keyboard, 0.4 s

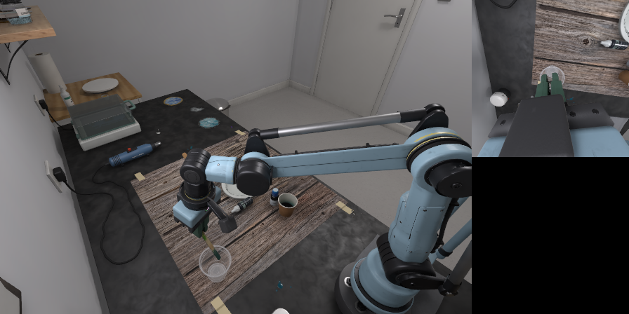R -97 483 321, -11 99 8, 56 0 83, 9. Camera 657, -1 64 77, 100 2 0

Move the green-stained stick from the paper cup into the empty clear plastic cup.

> f1 s2 x3
